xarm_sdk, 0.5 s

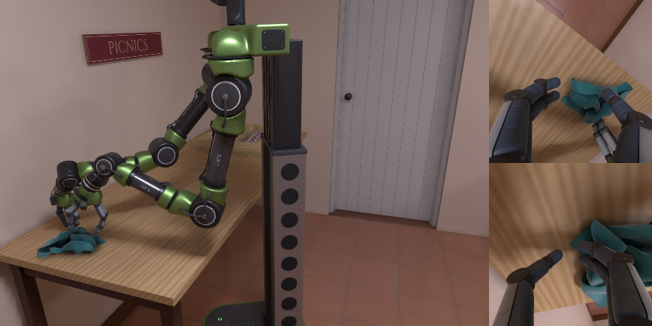R 706 -65 42, 1 0 -100, -76 65 0, 22, tips 0 -21 146, 12 19 146, -12 19 147. L 565 121 123, 11 0 -99, 99 0 11, 64, tips 0 58 146, 12 -23 147, -12 -23 147. Base. Camera 165 1263 726, -10 -93 -34, -99 12 -3
right.set_servo_cartesian([706.5, -64.5, 41.9, -179.7, 0.5, -130.5])
right.set_gripper_position(151)
right.move_thumb(0.0, -20.6, 145.5)
right.move_index(11.5, 19.0, 146.3)
right.move_middle(-11.5, 18.9, 146.6)
left.set_servo_cartesian([565.3, 121.5, 122.7, 173.8, -0.1, 90.0])
left.set_gripper_position(433)
left.move_thumb(0.0, 58.1, 145.6)
left.move_index(11.5, -23.2, 146.6)
left.move_middle(-11.5, -23.3, 146.7)
base.move(0.0, 0.0, 0.0)

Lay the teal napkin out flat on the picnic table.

right.set_servo_cartesian([693.3, -58.4, 51.5, -179.6, 0.0, -129.0])
right.set_gripper_position(150)
right.move_thumb(0.0, -20.4, 145.0)
right.move_index(11.5, 19.2, 146.2)
right.move_middle(-11.5, 19.3, 146.1)
left.set_servo_cartesian([565.5, 121.6, 122.6, 173.8, -0.2, 90.0])
left.move_thumb(0.0, 57.6, 145.8)
left.move_index(11.5, -23.6, 146.7)
left.move_middle(-11.5, -24.0, 146.8)
